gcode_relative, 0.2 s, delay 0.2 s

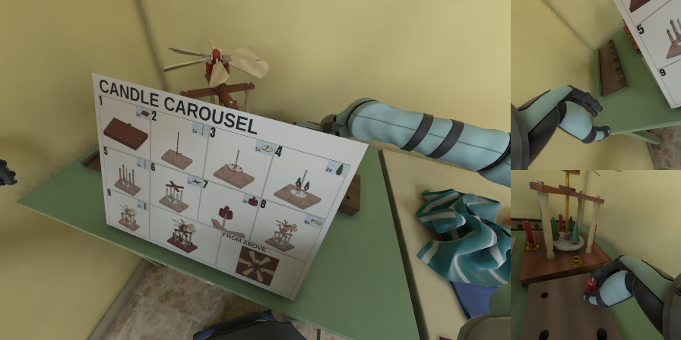R 579 -223 63, -7 53 -85, 99 14 0, 9, tips 13 26 105, 20 49 105, 5 47 106. L 490 333 130, 0 0 -100, -100 7 0, 27, tips 12 -19 104, 20 -59 105, 5 -59 105. Base. Head -14 32. Camera 250 -22 394, 61 -21 -77, -23 -97 8

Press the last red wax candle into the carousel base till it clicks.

T1 G91 G1 X0.2 Y0.2 Z21.7 A0.0 B0.0 C0.0 S0.0
T2 G91 G1 X0.0 Y0.0 Z0.0 A0.0 B0.0 C0.0 S27.5
